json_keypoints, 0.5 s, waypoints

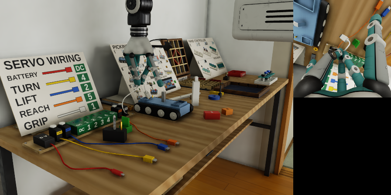R 588 105 164, 0 0 -100, 24 97 0, 0, tips 0 -9 150, 98 -32 141, 5 3 150, -6 5 151, -89 -29 145. Base. Camera -129 661 342, 75 -61 -26, -64 -77 0
{"arm": {"points": [587.1, 104.6, 284.0, 585.2, 95.2, 164.0, 589.9, 114.6, 164.0], "thumb": [0.0, -8.7, 149.7], "index": [98.4, -32.2, 141.0], "middle": [4.8, 2.8, 149.6], "ring": [-5.6, 4.7, 150.6], "little": [-89.3, -29.2, 144.8]}, "base": [0.0, 0.0, 0.000]}

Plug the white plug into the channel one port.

{"arm": {"points": [551.3, 78.2, 263.0, 551.7, 68.1, 143.0, 550.5, 88.2, 143.0], "thumb": [0.0, 7.3, 140.6], "index": [99.3, -32.5, 140.2], "middle": [-4.9, -5.8, 143.1], "ring": [4.2, -5.9, 143.4], "little": [-89.2, -29.1, 144.8]}}
